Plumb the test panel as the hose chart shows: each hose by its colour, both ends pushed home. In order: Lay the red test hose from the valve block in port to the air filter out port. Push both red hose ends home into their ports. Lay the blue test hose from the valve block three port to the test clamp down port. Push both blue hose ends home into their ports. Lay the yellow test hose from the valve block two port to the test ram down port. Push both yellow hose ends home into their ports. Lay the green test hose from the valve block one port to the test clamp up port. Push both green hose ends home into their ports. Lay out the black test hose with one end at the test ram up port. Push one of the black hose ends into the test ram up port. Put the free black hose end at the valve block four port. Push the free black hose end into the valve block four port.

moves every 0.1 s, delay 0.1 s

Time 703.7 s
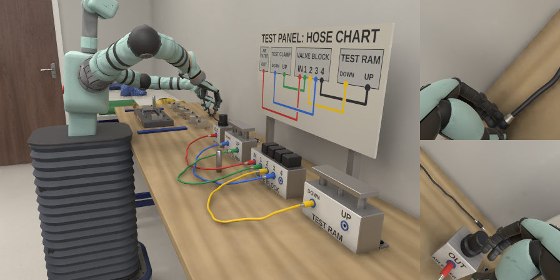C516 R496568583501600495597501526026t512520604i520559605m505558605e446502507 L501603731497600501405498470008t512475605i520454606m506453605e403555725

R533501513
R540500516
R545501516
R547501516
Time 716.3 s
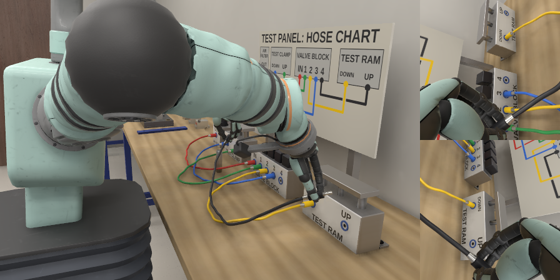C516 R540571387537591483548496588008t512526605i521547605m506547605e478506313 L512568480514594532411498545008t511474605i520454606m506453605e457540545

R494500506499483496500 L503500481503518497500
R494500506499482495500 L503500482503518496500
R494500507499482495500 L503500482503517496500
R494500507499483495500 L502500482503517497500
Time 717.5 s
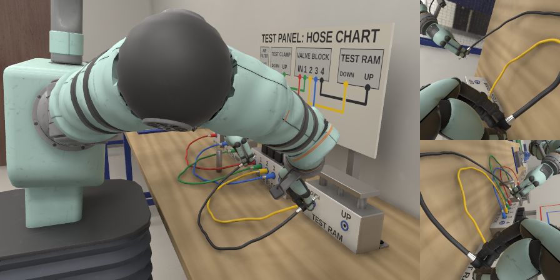C516 R540582397548587514476497597008t512526605i520547606m507547604e486509317 L523578455540589519465495594007t511474605i521455605m506454605e462555535

R513530508497498508500 L513531505496502508500
R510525506497498507500 L511526504496501507500i498509496m499509495
R508519504498499506500 L509520504497501506500
R504509502 L504510502
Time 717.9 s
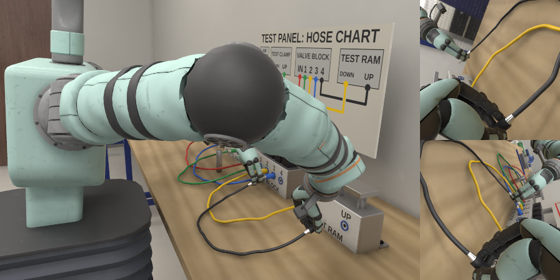C516 R546595400536592512473498596008t512526605i520547606m507547604e498515325 L529592457529595513468497595007t512474605i520455605m506454605e461561533

R499501501499500500500
Rt503519493i499494498m497488493
hold
L499499501
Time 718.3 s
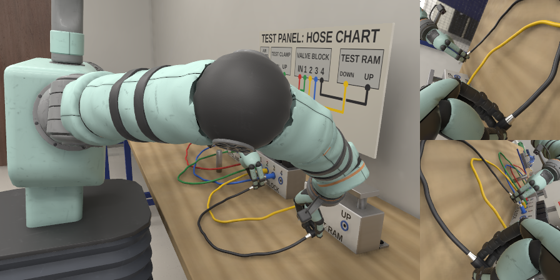C516 R546597400535593511473498596008t513526605i520548606m504546604e500516327 L529594457528595512469497595007t512474605i520455605m506454605e461562533

Lt503485495i499506498m498507497
Rt500519493i499492497m502491495 Lt502489497i499505499m499504498
R499499501t500521492i498491497 Lt502492498i499504499m499503499
R506500503t500522492 L505499502500499500500t500497499i499502499
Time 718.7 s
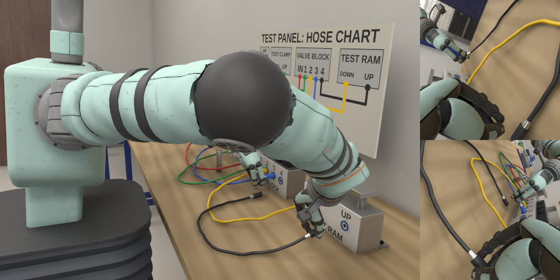C516 R546597400535593511473499596007t514526605i520548606m503545603e500516327 L530594457528595512469497595000t513466603i520458604m505458603e461562533

R515502505 L513501505499498500500t500496499i499503499
R496498500t499522492 L497498500500500500500t500501502i500500501m500500502
L489497498t500500502m501501502
Lt500499501
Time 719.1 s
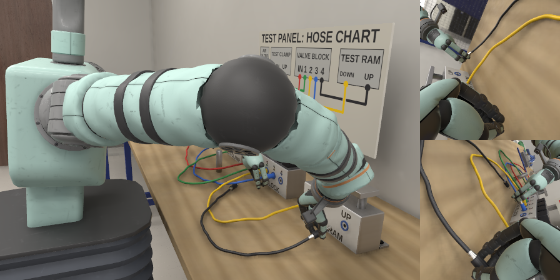C516 R547597400535593511473499596007t513527605i520548606m503545603e501517328 L531594457528595513468497595000t513467604i520458605m505457605e461562532

Li500502499
Lt501490496i499506498m499505497
Lt502482492i498509496m499508495
Lt502480491i497509496m499509495
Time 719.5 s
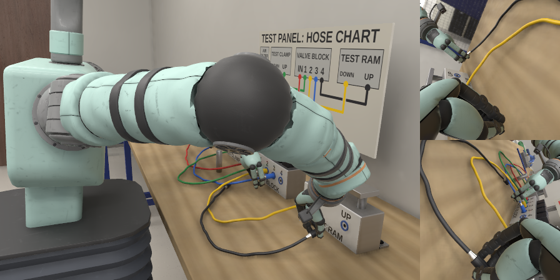C516 R547597400535593511473499596008t513527605i520548606m503545603e500517327 L530594457528595513468497595000t513465604i520459605m505459605e461562532

hold
R500502500498501505500t499521492i499490496
R501508500496502512500 Li497509496
R503511500495503515500
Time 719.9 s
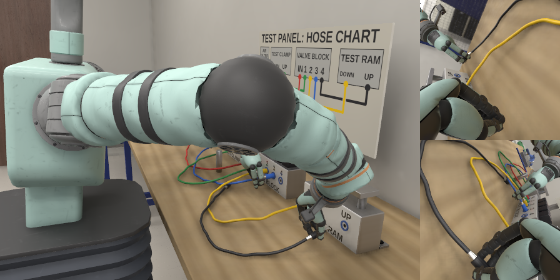C516 R547599400529595509474499597007t513527605i520548606m503546604e501517328 L530594457528595513468497595000t513463603i520459605m506460604e461562532

R503512500495503515500e513516514
R501512500496503513500e511518512
R500510499496503510500e509515511
R499505500497502506500e505512506
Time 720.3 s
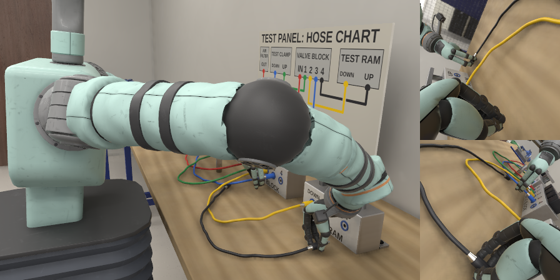C516 R547605399508600502478500598007t512526605i521547606m503546604e507523334 L530594457528595513468497595000t514462603i520459605m506460604e461562532

Re503505504
hold
hold
hold
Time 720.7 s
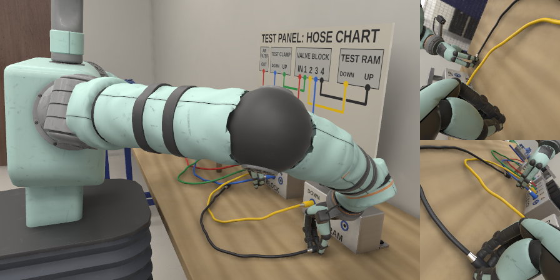C516 R547606399505600500479501598007t511526605i521547605m503546604e508525335 L530594457528595513468497595000t514462603i520459605m506460604e461561532

hold
hold
R499498501
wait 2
Rt500518493i498493497m501491495
Rt500508498i499497499m501496498
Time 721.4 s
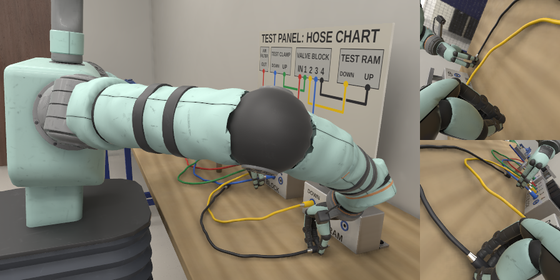C516 R547606399505600500479501598007t511526605i521547605m503546604e508526336 L530594457528595513468497595000t514462603i520459605m506460604e461561532

Rt500499500i500501500m499500500
R498498501m499501500
Rt500499500i500502500m499502500e500504500
Rt500499500i500503500m500502500
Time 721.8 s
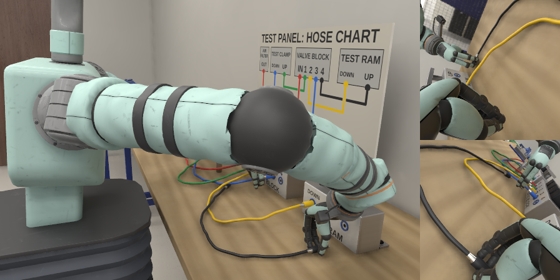C516 R547606399505600500479501598011t511524605i521548606m503547604e508525336 L530594457528595513468497595000t514462603i520459605m506460604e461561532

Rt500496500i500505500m500505500
Rt501494500i500509500m501508501
Rt501497500m501508501
Rm502505501
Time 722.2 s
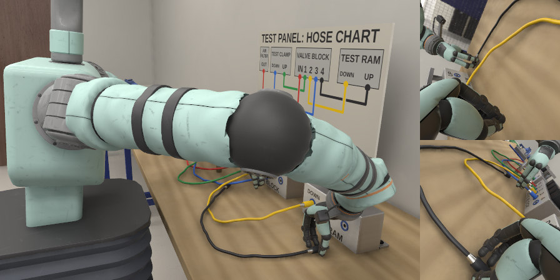C516 R547606399505600500479501598019t511521605i521554605m503552604e508526335 L530594457528595513468497595000t514462603i520459605m506460604e461561532

hold
Ri499500500m501501500
hold
R497498500
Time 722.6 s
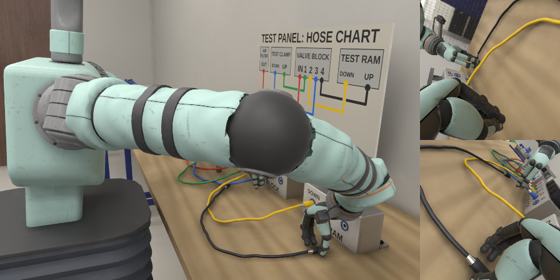C516 R547606399505600500479501598025t512520605i520558606m505557605e508526335 L530594457528595513468497595000t514462603i520459605m506460604e461561532

R495498499t501501500
R495499499e499507497
R497500500e499508498
Re501505501
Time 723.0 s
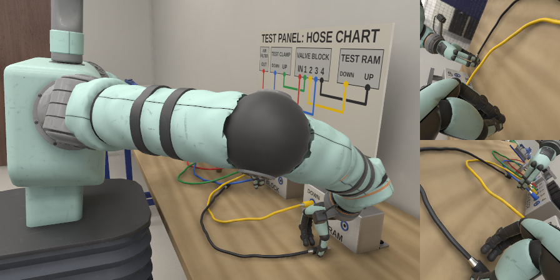C516 R546606399505600500479501598025t513520605i520558605m505558605e507527334 L530594457528595513468497595000t514462603i520459605m506460604e461562532

R499499501
hold
hold
R500499501t500500499
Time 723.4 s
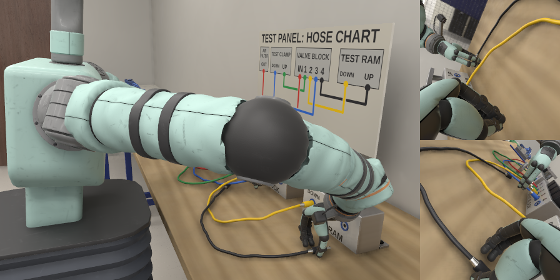C516 R546606399505600500479501598025t513520605i520558605m505558605e507528334 L530594457528595513468497595000t514462603i520459605m506460604e461562532

R501500501
R501500501
hold
hold
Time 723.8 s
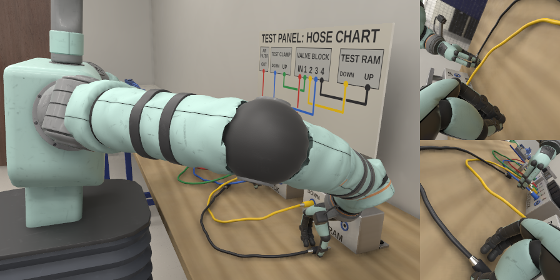C516 R546606399505600500479501598025t513520604i520558605m505558605e507528334 L530594457528595513468497595000t514462603i520459605m506460604e461562532

Rt500501500i500497500m500498500
R499501500t500504500i500495500m500495500
hold
Ri500494500m500495500
Rt500503500i500493499m500495500
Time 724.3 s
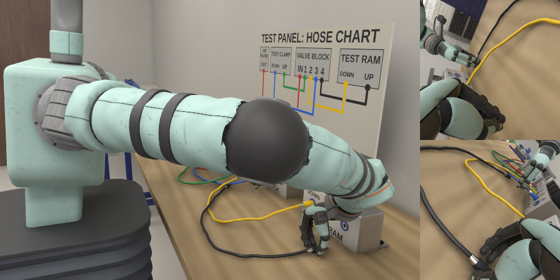C516 R546606399505600500479501598019t513523604i520556606m505554605e507528334 L530594457528595513468497595000t514462603i520459605m506460604e461562532

Ri500493499m500495500
Rt500503500i500493499m500495500
Rt500498500i500494500m500499500
Ri500495500
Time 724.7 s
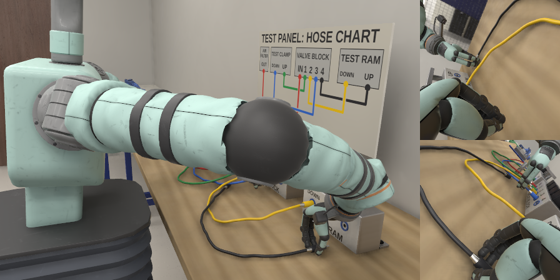C516 R546606399505600500479501598012t513525604i520550605m505549605e507528334 L530594457528595513468497595000t514462603i520459605m506460604e461562532

Rt500504499i499499499m500498499
Rt501512497i498497498m500495498
Rt501517495i498493496m500492496
Rt501516495i498491497m499492496
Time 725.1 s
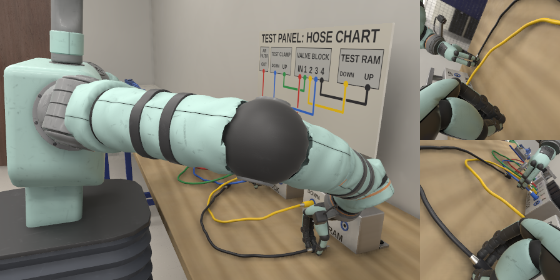C516 R546606399505600500479501598010t513525604i520549605m505548605e507528334 L530594457528595513468497595000t514462603i520459605m506460604e461562532

hold
R499499500500500499500m499492496
R499492499502499494500i499492497
R498483499504498489500
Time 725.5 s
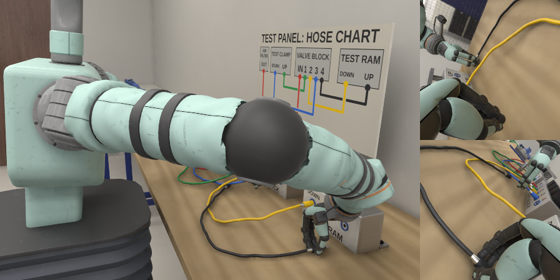C516 R546606399505600500479501598009t513526604i520548605m505547605e507528334 L530594457528595513468497595000t514462603i520459605m506460604e461562532

R496481501504497486500
R494483502504497485500
R495486502505498486500
R496489502504498488500
